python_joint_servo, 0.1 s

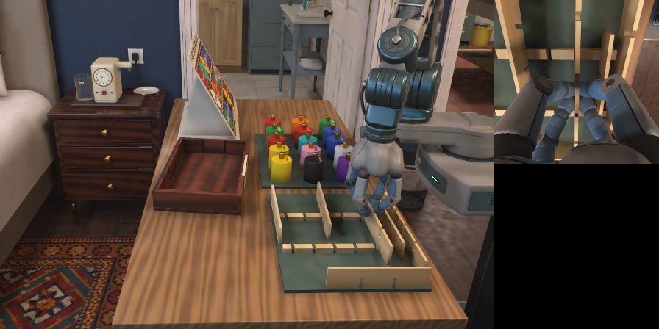R joints 6 -66 8 131 0 41 -76, 374 229 65, 0 0 -100, -71 70 0, 5, tips 0 -11 156, 13 0 156, 0 12 156, -12 0 156. Torso joints 594. Base. Camera 684 1111 585, -5 -90 -43, -100 4 2
arm.servo_j([0.113, -1.145, 0.148, 2.283, 0.002, 0.708, -1.334])
arm.gripper.move(0.005)
arm.move_thumb(0.000, -0.011, 0.156)
arm.move_index(0.013, 0.000, 0.156)
arm.move_middle(0.000, 0.012, 0.156)
arm.move_ring(-0.012, 0.000, 0.156)
torso.move(0.594)
base.move(0.000, 0.000, 0.000)

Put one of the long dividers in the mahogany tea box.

arm.servo_j([0.110, -1.143, 0.089, 2.257, 0.002, 0.794, -1.333])
arm.gripper.move(0.000)
arm.move_thumb(0.000, 0.005, 0.146)
arm.move_index(-0.013, 0.000, 0.139)
arm.move_middle(0.000, -0.014, 0.138)
arm.move_ring(0.013, 0.000, 0.139)
